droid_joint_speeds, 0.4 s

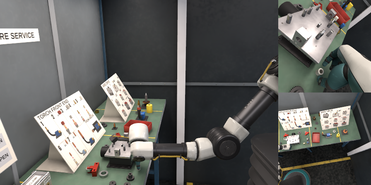R joints 35 -6 59 -42 -96 92, 540 -285 28, 0 1 -100, -4 -100 -1, 17, tips 15 25 124, 15 69 126, 6 44 74, -10 40 66, -21 39 59. Torso joints 456. Base. Camera 499 577 600, 3 -96 -27, -100 -2 -4

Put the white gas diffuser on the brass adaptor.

[0.00, 0.00, -0.06, 0.01, 0.05, 0.04, 0.83, 0.000, 0.000, 0.000, 0.000, 0.000, 0.000, 0.000, 0.000, 0.000, 0.000, 0.000, 0.000, 0.000, 0.000, 0.000, 0.000, 0.000, 0.000, 0.000]
